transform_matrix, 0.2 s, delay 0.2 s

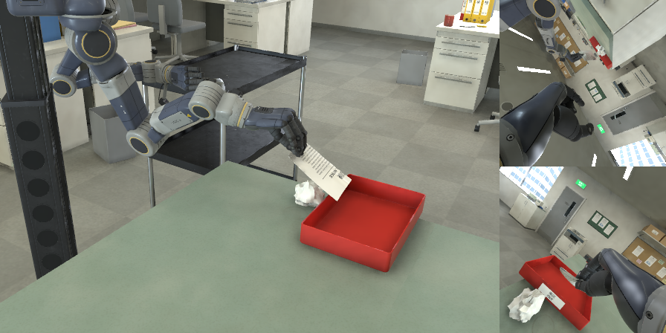R 530 -449 169, 54 -25 -81, 73 -34 59, 0, tips 14 38 126, 21 50 126, 4 49 126, -13 47 122, -27 49 109. L 418 110 161, 99 -17 1, 17 98 -9, 26, tips 15 -19 124, 15 -75 125, 6 -44 74, -10 -40 66, -21 -39 59. Camera 174 -1432 629, 21 87 -44, 97 -23 3
right matrix: 0.422 0.728 0.540 0.530 0.907 -0.344 -0.245 -0.449 0.007 0.593 -0.805 0.169; gripper: 0.000; thumb: 0.014 0.038 0.126; index: 0.021 0.050 0.126; middle: 0.004 0.049 0.126; ring: -0.013 0.047 0.122; little: -0.027 0.049 0.109
left matrix: -0.009 0.172 0.985 0.418 -0.086 0.981 -0.172 0.110 -0.996 -0.086 0.006 0.161; gripper: 0.026; thumb: 0.015 -0.019 0.124; index: 0.015 -0.075 0.125; middle: 0.006 -0.044 0.074; ring: -0.010 -0.040 0.066; little: -0.021 -0.039 0.059

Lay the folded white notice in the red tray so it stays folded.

right matrix: 0.497 0.700 0.513 0.591 0.868 -0.400 -0.295 -0.516 -0.001 0.591 -0.806 0.158; thumb: 0.016 0.055 0.120; index: 0.020 0.041 0.122; middle: 0.004 0.045 0.124
left matrix: -0.009 0.172 0.985 0.418 -0.085 0.981 -0.172 0.110 -0.996 -0.085 0.006 0.162; middle: 0.006 -0.044 0.073; little: -0.022 -0.040 0.058
